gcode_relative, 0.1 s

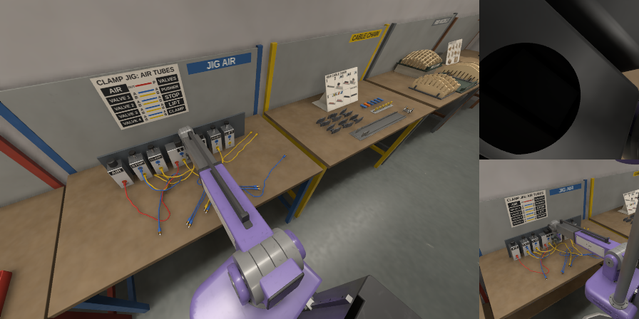R 771 -137 38, 14 51 -85, -16 -83 -53, 0, tips 17 37 104, 19 59 105, 7 33 70, -8 29 64, -17 31 57. Base. Camera 15 118 838, 51 -45 -73, -66 -75 0

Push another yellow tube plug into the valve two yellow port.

G91 G1 X-2.4 Y0.1 Z-0.3 A0.0 B0.0 C0.0 S0.2
